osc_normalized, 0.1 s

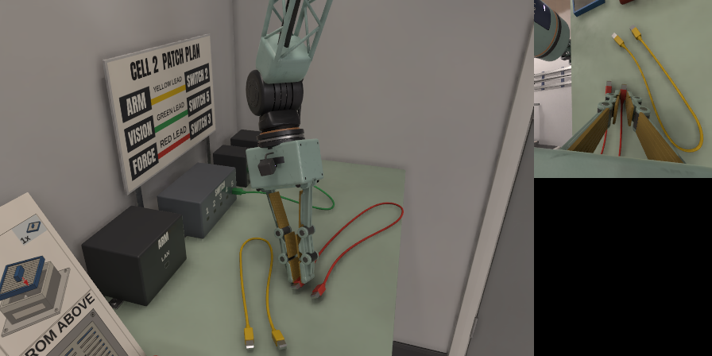R 506 -424 30, -26 33 -91, 92 -22 -33, 15. Base. Camera 367 200 525, 28 -86 -43, -95 -31 0

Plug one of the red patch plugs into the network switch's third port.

[0.000, 0.000, 0.000, 0.000, 0.000, 0.000, 0.86, 0.000, 0.000, 0.000]
